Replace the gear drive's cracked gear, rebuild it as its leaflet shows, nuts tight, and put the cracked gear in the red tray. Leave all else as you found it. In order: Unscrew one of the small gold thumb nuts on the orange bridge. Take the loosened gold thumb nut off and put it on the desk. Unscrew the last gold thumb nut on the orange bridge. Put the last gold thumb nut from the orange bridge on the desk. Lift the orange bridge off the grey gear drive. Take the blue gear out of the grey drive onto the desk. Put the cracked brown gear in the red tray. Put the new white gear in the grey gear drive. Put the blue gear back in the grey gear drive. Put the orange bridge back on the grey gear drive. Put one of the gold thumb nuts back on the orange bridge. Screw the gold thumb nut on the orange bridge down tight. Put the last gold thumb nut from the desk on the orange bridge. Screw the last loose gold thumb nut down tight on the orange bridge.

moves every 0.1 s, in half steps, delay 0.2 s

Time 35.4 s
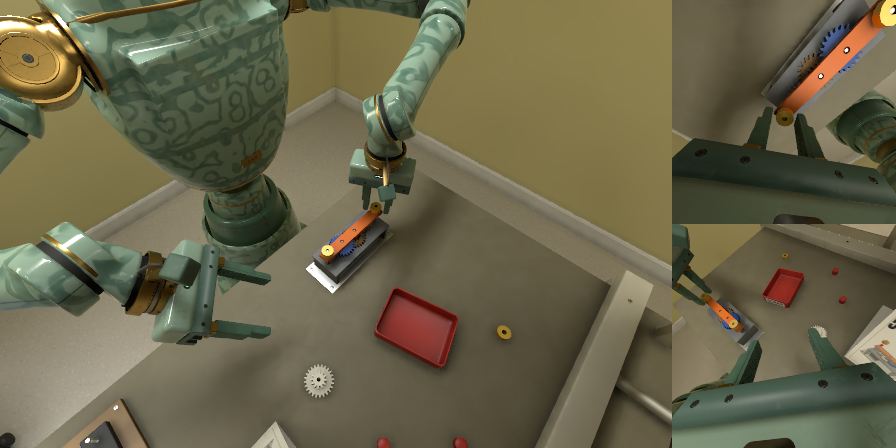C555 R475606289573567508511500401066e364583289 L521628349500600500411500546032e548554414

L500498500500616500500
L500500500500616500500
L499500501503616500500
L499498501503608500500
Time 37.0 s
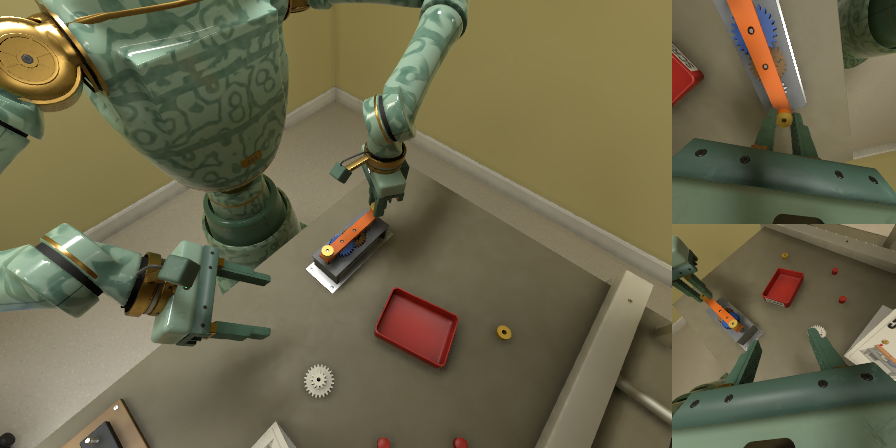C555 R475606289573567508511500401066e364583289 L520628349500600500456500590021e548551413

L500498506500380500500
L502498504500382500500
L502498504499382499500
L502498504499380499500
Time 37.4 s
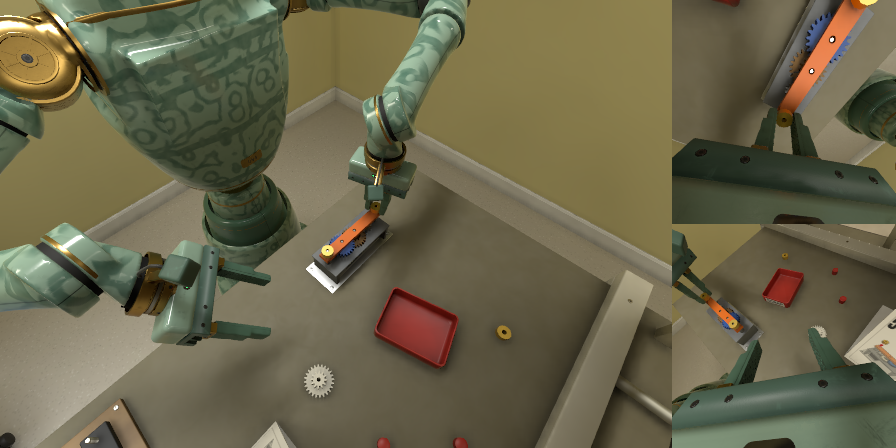C555 R475606289573567508511500401066e364583289 L520628349499600500403499525021e548556414

L502498504497380500500
L502496504499380501500
L502496504500380500500
L502496504500380500500
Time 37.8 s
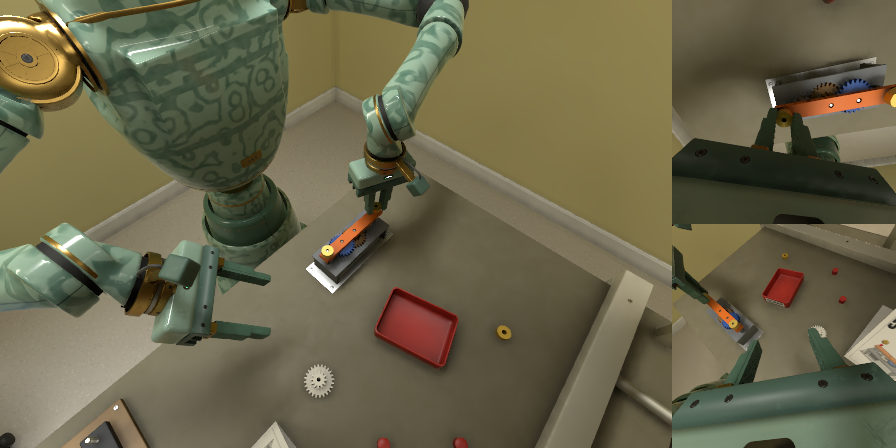C555 R475606289573567508511500401066e364583289 L520628349499600499418499443021e549561415

L502496504500380500500
L502496504500380500500
L502496504500382500500
L502498504500382500500
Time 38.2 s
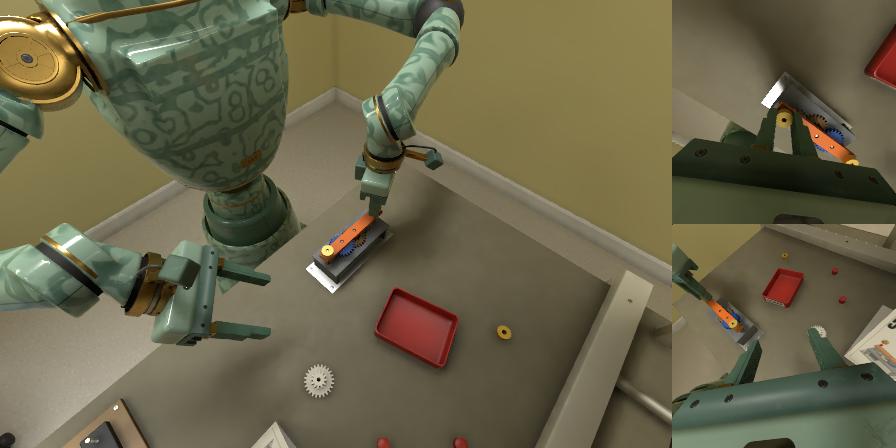C555 R475606289573567508511500401066e364583289 L520627349499600500490500401021e548567416

L503498503500382500500
L503498503500380500500
L502500504500380500500
L503500503499390499500
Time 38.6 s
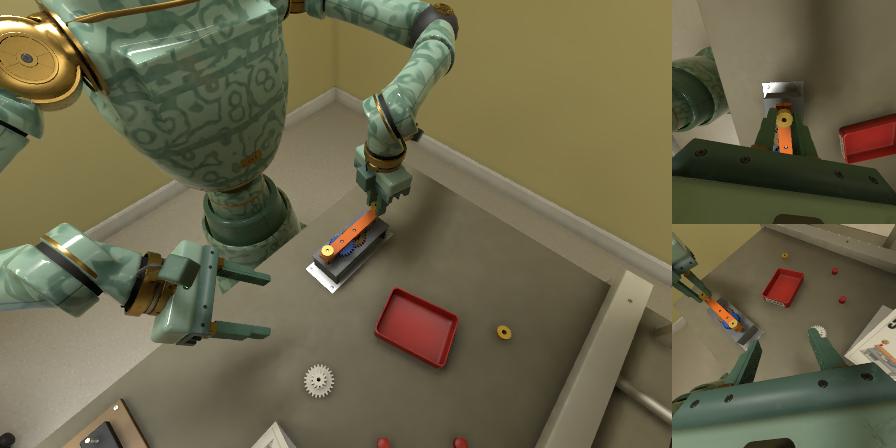C555 R475606289573567508511500401066e364583289 L520627349499600500568500427021e548573416

L502500504500430500500
L502498504500472500500
L502488504
L502478504
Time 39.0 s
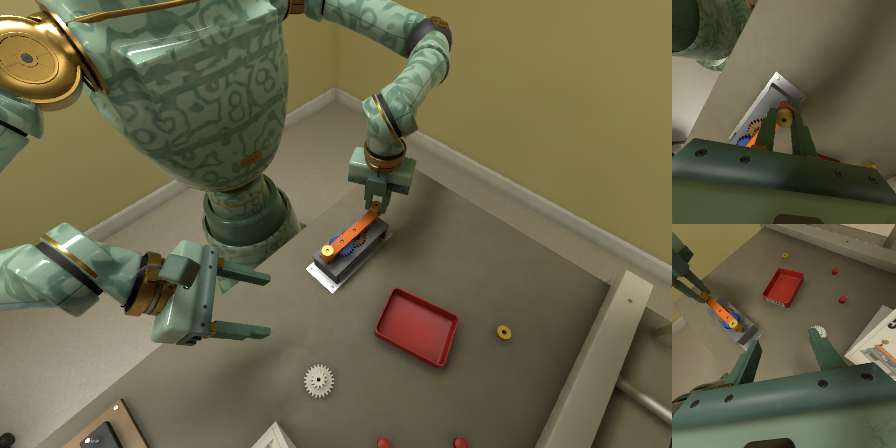C555 R475606289573567508511500401066e364583289 L520627349499600500596500471021e547577417

L502472504
L499474501
L499484499
hold
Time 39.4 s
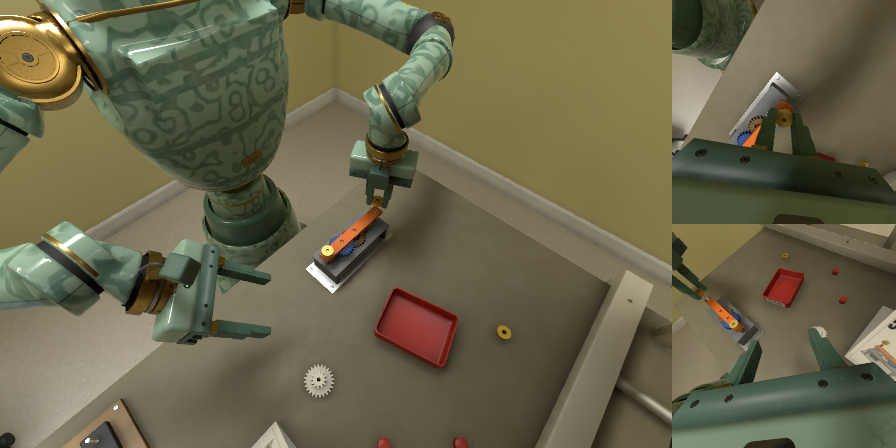C555 R475605289573567508511500401066e364583289 L521622350500600500596500472021e547574417

L499498501
hold
L503498503500508500500
L526498510500544500500
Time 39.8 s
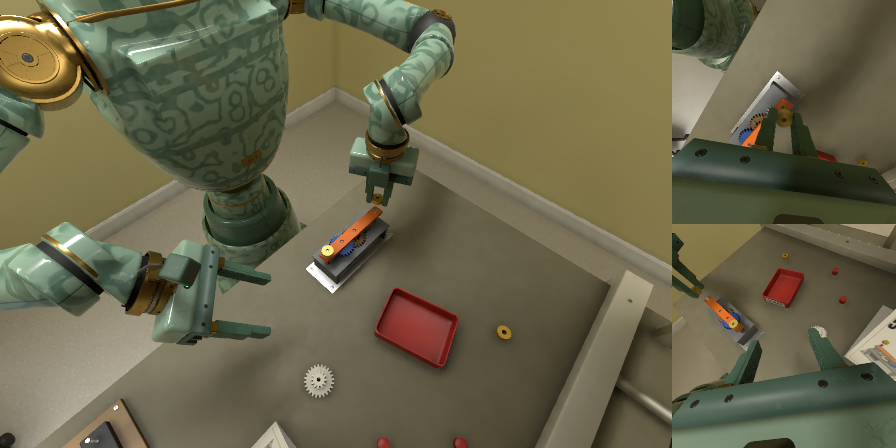C555 R475606289573567508511500401066e364583289 L521622350500600500596500472021e547574416

L548498519500586500500
L558498526501606499500
L561500526501610499500
L556502524503610500500
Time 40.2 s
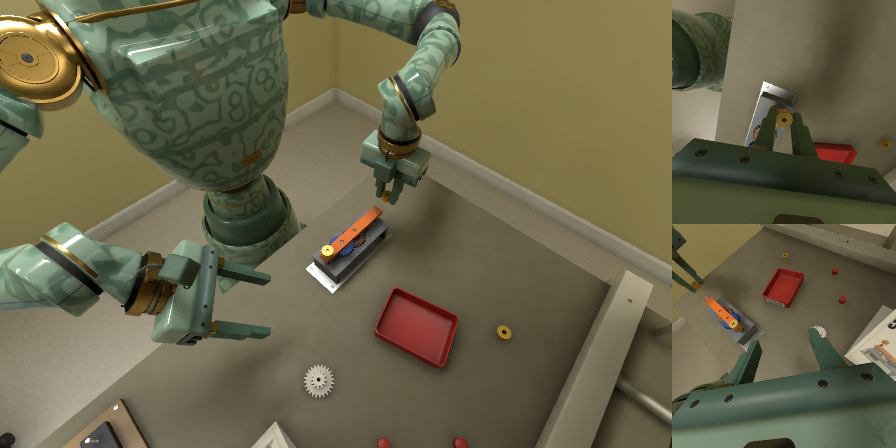C555 R475605289573567508511500401066e364583289 L529621353500600500569500428021e550569422

L552508523503612500500
L545520519500612500500
L537532515500612500500
L526550510500612500500
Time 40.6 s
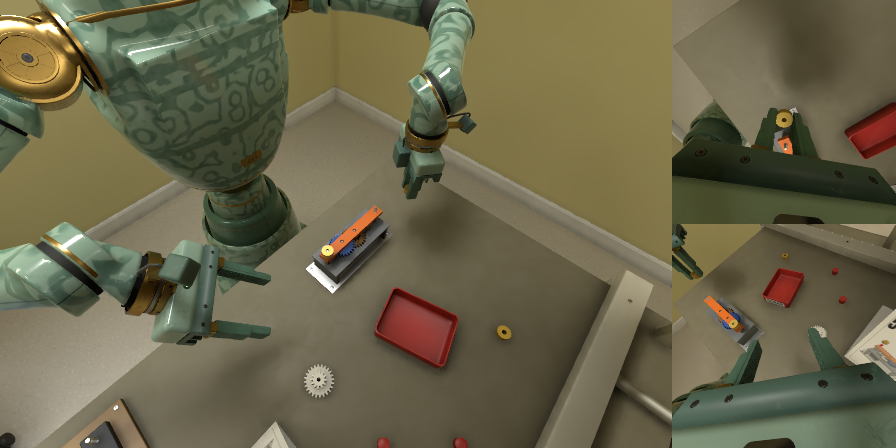C555 R475605289573567508511500401066e364583289 L540624358499600500494500400021e553563428

L516564506500612500500
L506578503500612500500
L501582501499606499500
L499568501499572499500
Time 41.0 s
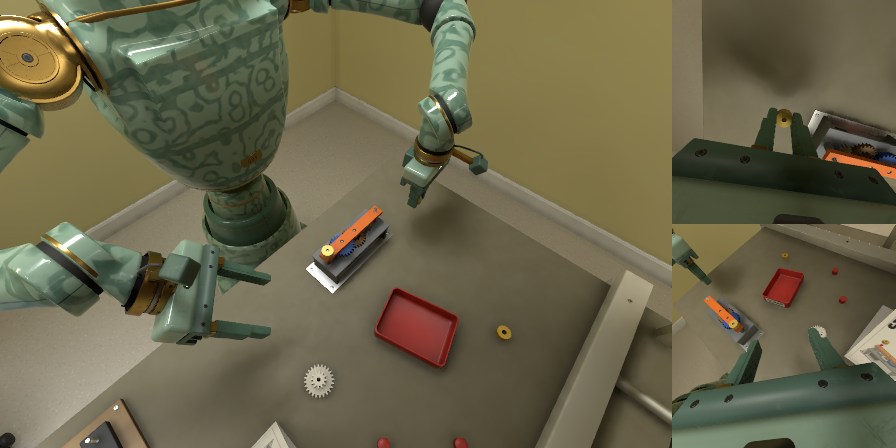C555 R475606289573567508511500401066e364583289 L544637359499600500423500437021e553566429

L497544500499534499500
L497520500500510500500
hold
hold
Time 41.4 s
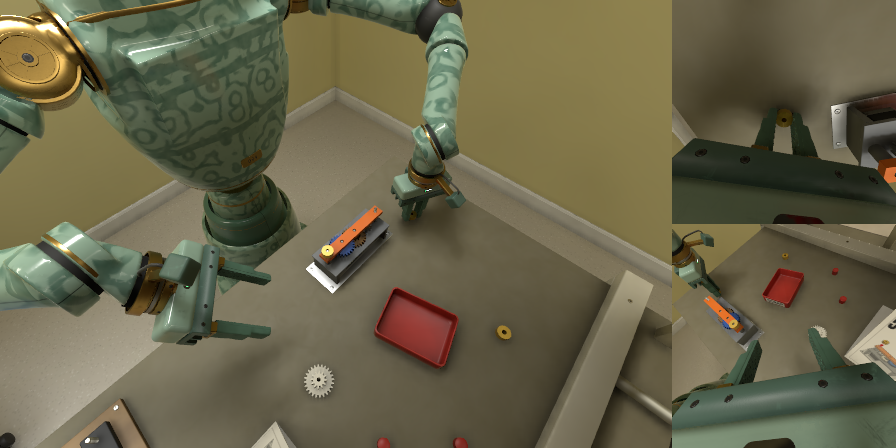C555 R475605289573567508511500401066e364583289 L544648359500600500406500466021e552570427

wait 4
L500498503
hold
hold
hold
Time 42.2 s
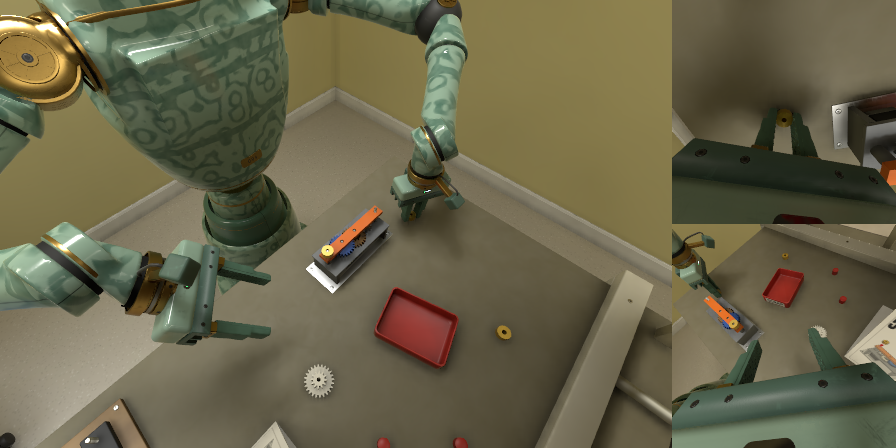C555 R475606289573567508511500401066e364583289 L544648359500600500406500466021e552570427

L499500499500502500515
hold
L499498501
hold
L501476501500524500500
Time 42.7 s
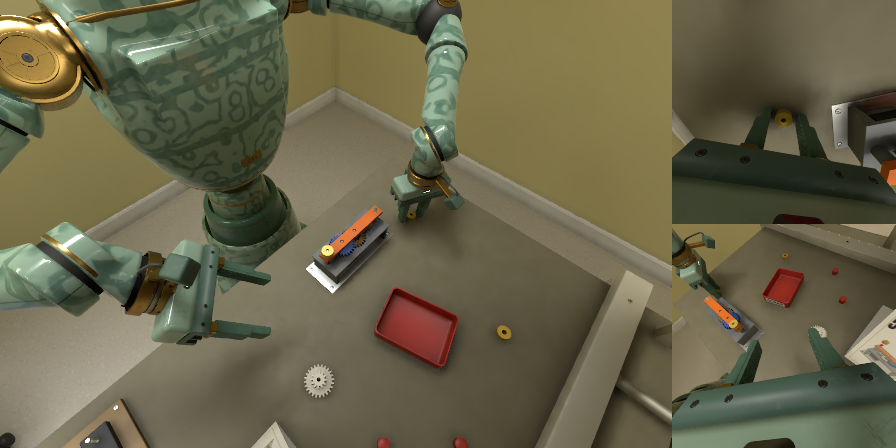C555 R475606289573567508511500401066e364583289 L544648359500600500406500467036e552570427

L500434500500570500500
L497404500500604500500
L496396499500616500500
L486408492503618500500
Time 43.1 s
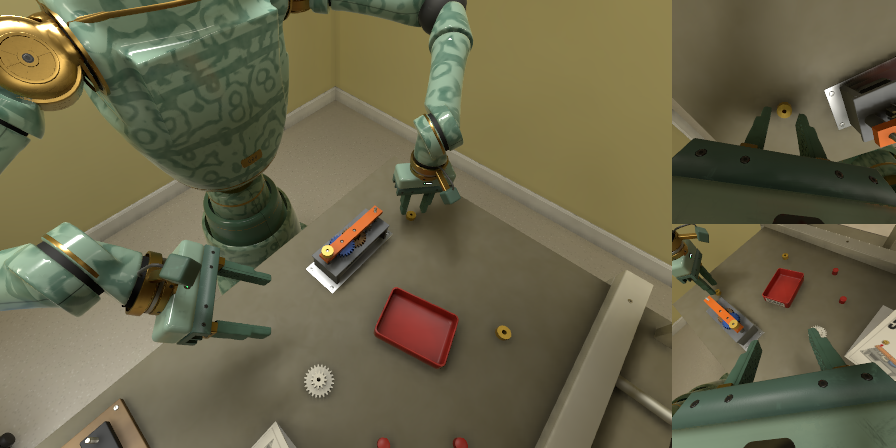C555 R475605289573567508511500401066e364583289 L544636359500600500400500510036e553561428

L468428476503618500500
L443456459503618500503
L421478441500618500500
L408494432500616500495
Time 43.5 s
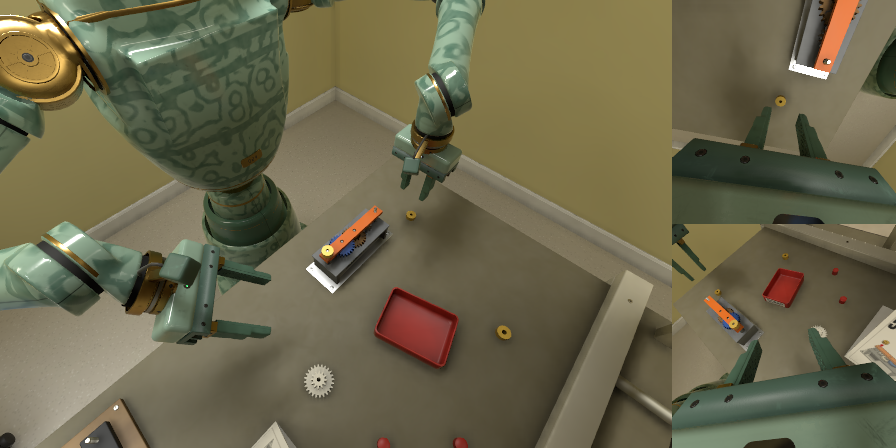C555 R475606289573567508511500401066e364583289 L537621354500600500443500582039e551549423

L403500428501616501500
L402502426501616501500
L400502425500616500500
L401502428500616500500
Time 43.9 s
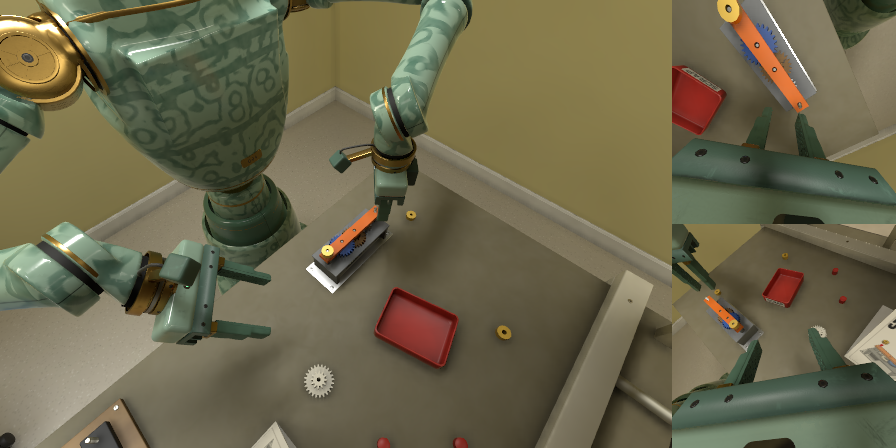C555 R475606289573567508511500401066e364583289 L517621339500600500525500597034e542547404

L402500426500618500500
L422500443500592500503
L461500472499544501500
L491498495499512501495
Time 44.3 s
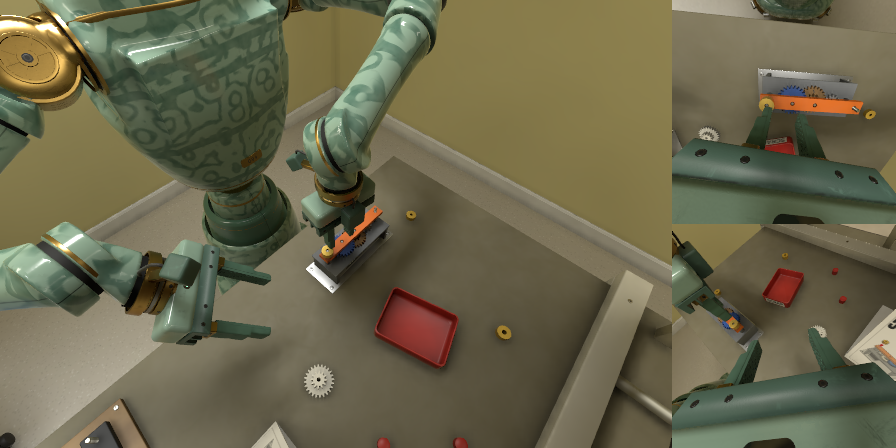C555 R475606289573567508511500401066e364583289 L497621324500600501587499549037e527546387

hold
L501498501
hold
hold
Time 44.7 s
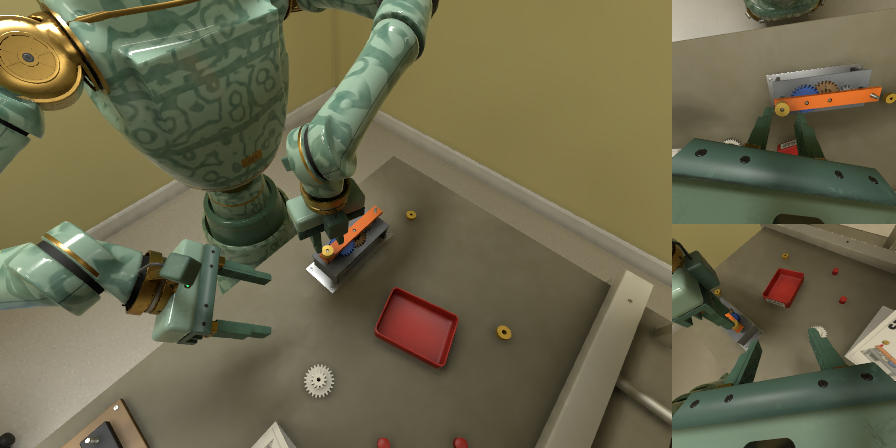C555 R475605289573567508511500401066e364583289 L496621323500600500589500545032e526546386

hold
hold
hold
L499518499500524500500
L499534499499544499500
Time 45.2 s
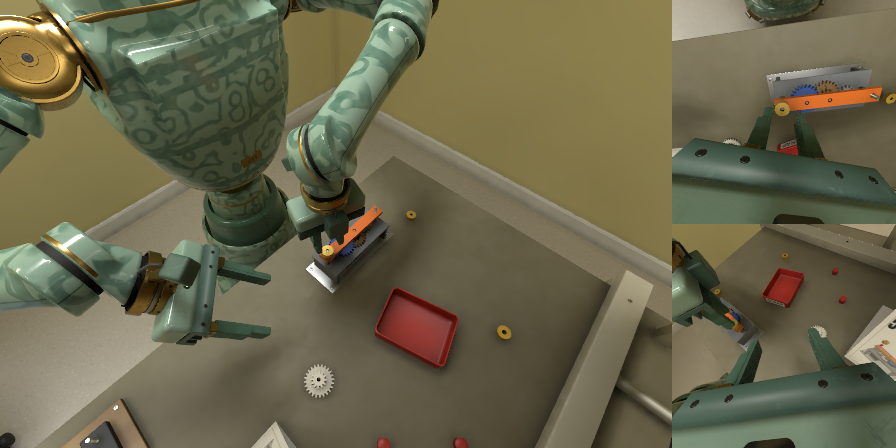C555 R475606289573567508511500401066e364583289 L496621323499600500589500545032e526546386

L497536500499534499500
L499528501
L500516500500502500500
L500504500500500500468
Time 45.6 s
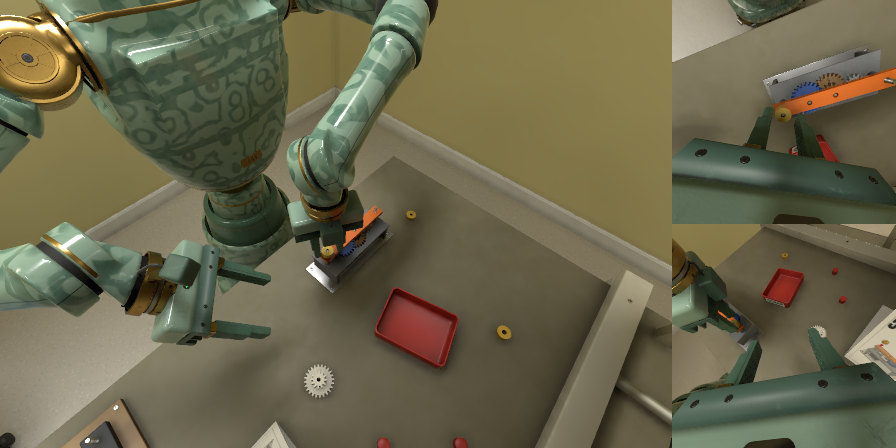C555 R475606289573567508511500401066e364583289 L496627323500600500597500525032e526550385

hold
hold
hold
L501498501500492500500
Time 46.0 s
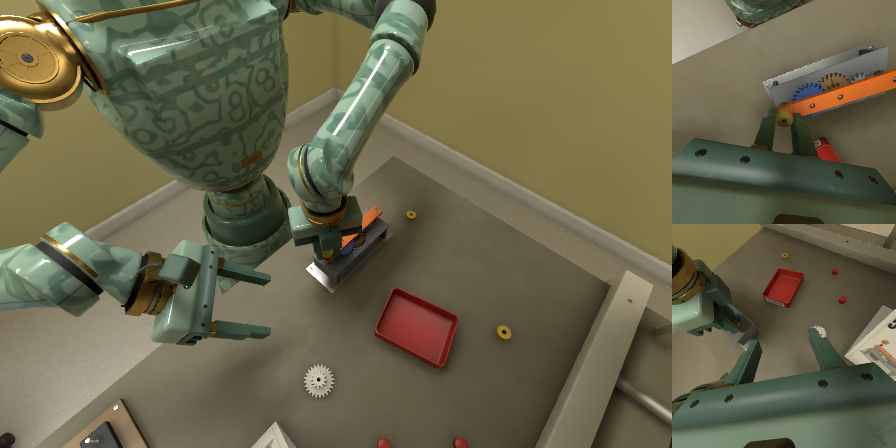C555 R475606289573567508511500401066e364583289 L496629323500600500597500524021e526550385

L501498501500454500500e503512500
L501498501499410499500
L501498501499390499500
L501498501497386500500
